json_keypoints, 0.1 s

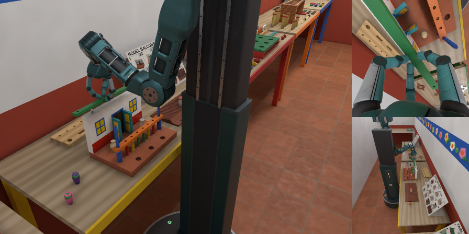R 88 -381 258, 2 -8 -100, 84 55 -3, 18, tips 0 -13 148, 22 13 152, -11 7 148. Base. Camera 698 449 774, -67 -52 -53, -61 79 0
{"arm": {"points": [85.7, -371.1, 377.6, 72.5, -391.4, 258.5, 104.0, -370.9, 257.5], "thumb": [0.0, -13.1, 147.7], "index": [21.7, 12.5, 151.9], "middle": [-11.4, 6.6, 148.5]}, "base": [0.0, 0.0, 0.000]}

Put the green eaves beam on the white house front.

{"arm": {"points": [65.5, -344.0, 373.7, 58.2, -361.7, 254.6, 77.6, -349.1, 253.8], "thumb": [0.0, -9.2, 145.7], "index": [1.7, 0.5, 141.9], "middle": [-2.5, 1.6, 142.5]}}
